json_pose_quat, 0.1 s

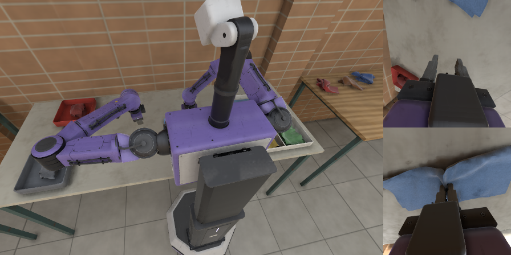R 444 0 834, 0 0 -100, -12 -99 0, 9. L 401 293 958, 34 -2 -94, -93 -14 -34, 44. Base. Camera -306 190 1667, 63 -17 -76, -23 -97 3
{"right": {"position": [0.444, 0.000, 0.834], "rotation": [0.001, 0.998, -0.060, 0.000], "gripper": 0.009}, "left": {"position": [0.401, 0.293, 0.958], "rotation": [0.108, -0.743, 0.647, -0.137], "gripper": 0.044}, "base": [0.000, 0.000, 0.000]}

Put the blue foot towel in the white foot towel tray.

{"right": {"position": [0.444, 0.000, 0.860], "rotation": [0.001, 0.998, -0.061, -0.001], "gripper": 0.006}}
